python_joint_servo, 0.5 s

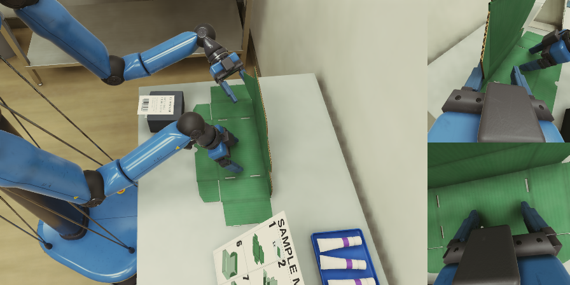R joints -22 13 100 -12 -80 20, 599 -54 901, 58 1 -82, 1 -100 0, 94. L joints 9 18 93 60 -79 -72, 638 112 996, 48 -78 -40, -88 -45 -17, 58. Torso joints 673. Base. Camera 482 -560 1827, 5 51 -86, 100 -9 0
right.servo_j([-0.389, 0.223, 1.751, -0.218, -1.397, 0.352])
right.gripper.move(0.094)
left.servo_j([0.155, 0.318, 1.622, 1.039, -1.384, -1.251])
left.gripper.move(0.058)
torso.move(0.673)
base.move(0.000, 0.000, 0.000)

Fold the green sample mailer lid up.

right.servo_j([-0.386, 0.224, 1.726, -0.209, -1.387, 0.350])
left.servo_j([0.164, 0.441, 1.402, 1.184, -1.400, -1.131])
left.gripper.move(0.072)
